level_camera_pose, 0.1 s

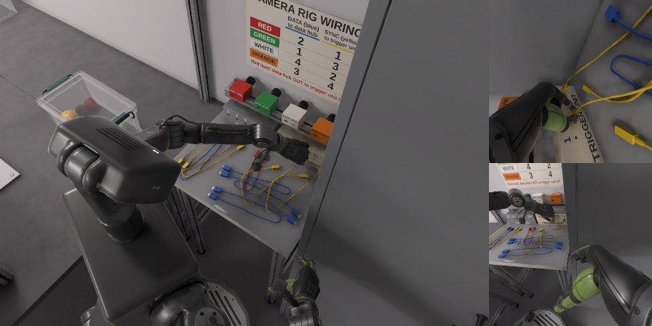R 101 950 312, -44 78 44, 71 0 70, 96, tips 15 -12 123, 21 106 124, 4 106 125, -13 107 122, -28 104 102. L 192 1032 762, 32 80 50, -85 0 53, 0, tips 15 -36 125, 18 -57 126, 6 -45 62, -10 -43 56, -22 -42 50. Base. Camera 1085, -1 81 58, 100 1 0
R525737328456578544571500570096t500500500i500500500m500500500r500500500l500500500 L548758441532580550415500553000t500500500i500500500m500500500r500500500l500500500 B500500500

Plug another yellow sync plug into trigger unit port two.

L549758442532581550416500554000t503466483i505532483m500500501
